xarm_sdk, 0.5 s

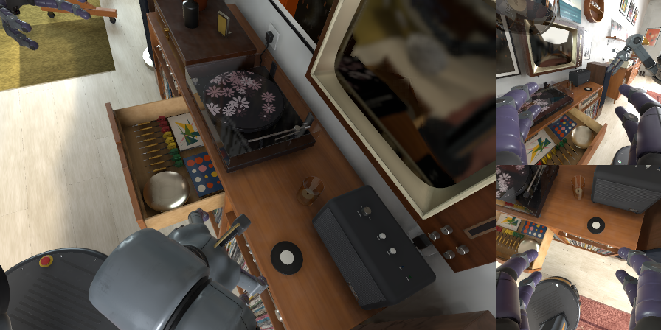R 288 -504 443, 40 -15 -90, -43 -90 -4, 138, tips 22 -79 176, 22 79 176, -22 79 176, -22 -79 176. L 612 60 539, -7 -99 -14, -100 7 4, 139, tips 22 79 176, 22 -79 176, -22 -79 176, -22 79 176. Camera 155 -528 965, 54 8 -84, 35 -93 14
right.set_servo_cartesian([287.9, -504.1, 443.5, -177.2, -25.3, -26.7])
right.set_gripper_position(777)
right.move_thumb(22.1, -79.0, 176.3)
right.move_index(22.1, 78.6, 176.5)
right.move_middle(-22.1, 78.6, 176.5)
right.move_ring(-22.1, -78.7, 176.5)
left.set_servo_cartesian([612.5, 59.9, 539.2, 165.3, -81.8, -79.1])
left.set_gripper_position(781)
left.move_thumb(22.1, 79.1, 176.2)
left.move_index(22.1, -79.1, 176.3)
left.move_middle(-22.1, -79.1, 176.3)
left.move_ring(-22.1, 79.1, 176.3)

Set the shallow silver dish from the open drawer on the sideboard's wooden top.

right.set_servo_cartesian([313.0, -552.8, 436.7, -168.8, -25.8, -27.4])
right.set_gripper_position(591)
right.move_thumb(22.1, -64.8, 175.8)
right.move_index(22.1, 56.7, 176.0)
right.move_middle(-22.1, 56.7, 176.0)
right.move_ring(-22.1, -56.8, 176.0)
left.set_servo_cartesian([551.0, -3.4, 581.8, 121.0, -67.0, -42.3])
left.set_gripper_position(600)
left.move_thumb(22.1, 65.4, 176.3)
left.move_index(22.1, -58.1, 176.2)
left.move_middle(-22.1, -58.1, 176.2)
left.move_ring(-22.1, 58.0, 176.2)
